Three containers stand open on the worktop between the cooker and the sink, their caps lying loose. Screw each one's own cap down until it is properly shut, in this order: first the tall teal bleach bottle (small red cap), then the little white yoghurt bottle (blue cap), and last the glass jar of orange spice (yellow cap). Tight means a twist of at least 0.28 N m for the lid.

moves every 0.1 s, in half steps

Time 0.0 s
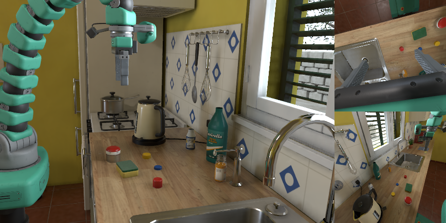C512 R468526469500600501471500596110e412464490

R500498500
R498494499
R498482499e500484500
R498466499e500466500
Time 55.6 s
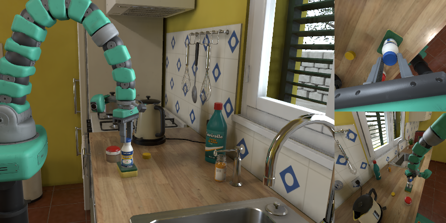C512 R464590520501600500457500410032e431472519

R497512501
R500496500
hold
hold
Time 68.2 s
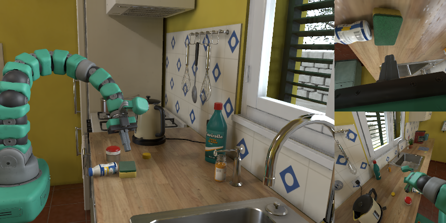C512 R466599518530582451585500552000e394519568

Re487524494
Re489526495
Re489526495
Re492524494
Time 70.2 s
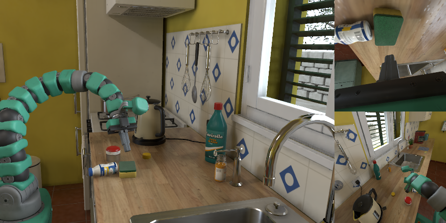C512 R466599518530582451585500553000e387538563

hold
hold
hold
R489496498513512492540
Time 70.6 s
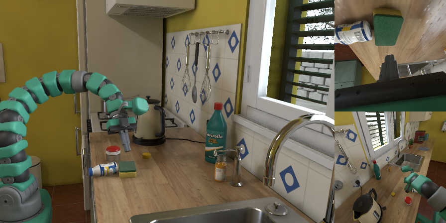C512 R466599518530582452586499552000e387538562

R479492495528528483540
R470490494541542475540
R467494495551550472540
R461496493557556473539
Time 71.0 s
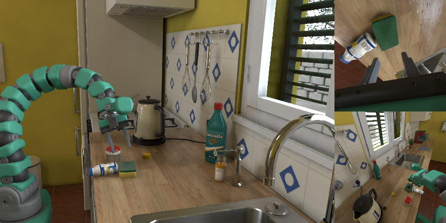C512 R459597516534589471594469515067e380533556

R461500493558558479500
R463502494557560483500
R461506493557560488500
R464510492559560492500
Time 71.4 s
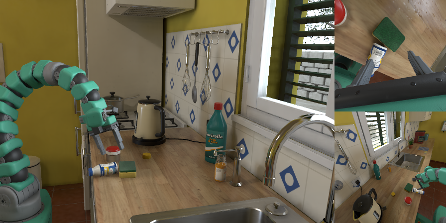C512 R451598515539592495583463458079e373527545

R463512494560558497500
R463516494557556502500
R467518495551550503500
R475524495542540507500
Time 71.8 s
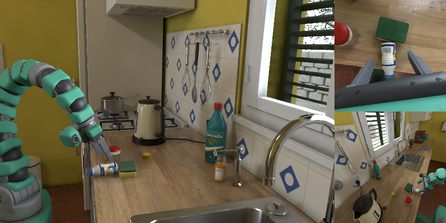C512 R444602513542589518557490418079e368525535

R479522498532528507500
R490512500517514504500
hold
hold
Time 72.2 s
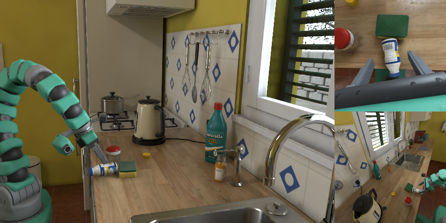C512 R442605513542588523549500413079e368525531

R498498499
R498502499
R499522497499504502500
R502544497499508502500
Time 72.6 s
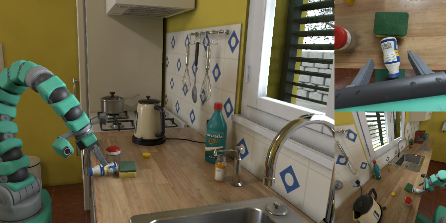C512 R442609513541588522547500412079e369525530

R501550498500506500500
R501546498
R498536499
R498522499
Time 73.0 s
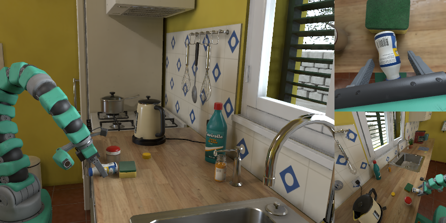C512 R442618512542588522545501411079e371528526

R500510500
R503504499498500499460
R501500498498500499460
R500498500500500500460
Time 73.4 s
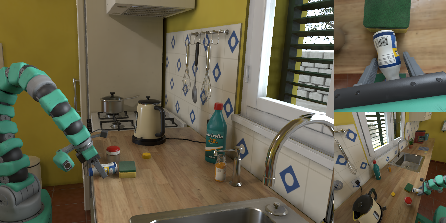C512 R442620512542588521545500411045e371528525

R500498500500500500460
R500498500500500500490
R500498500500500500490
R500498500500500500490
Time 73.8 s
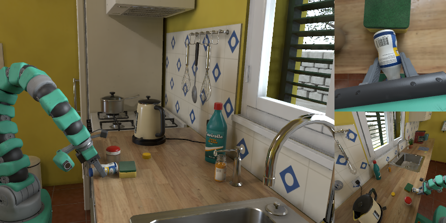C512 R442620512542588521545500411044e371528525

hold
R500496500
R500484500
R500468500
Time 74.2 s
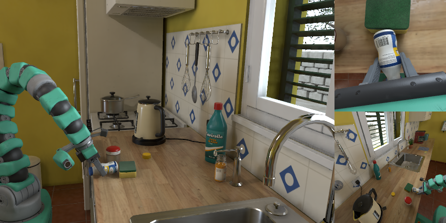C512 R442618512542588521546500411044e371528526

R503452499
R508442503500498500500
R523426509495486497500
R539412517488470492500
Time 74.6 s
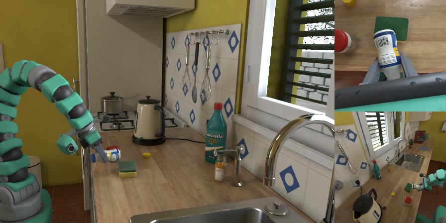C512 R446603514542589521552495415044e370525532

R552414523479452488500
R560424529472436484500
R567434533470428480500
R565448537473428479500
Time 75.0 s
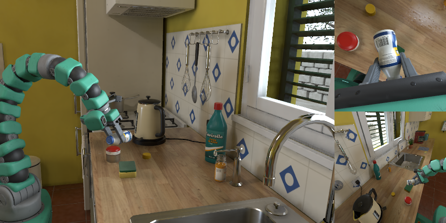C512 R459588520541589521583473452044e375519530

R563458543474426478500e532484471
R563464546476424474500e534488468
R562474547479426474500
R563476550480424472500
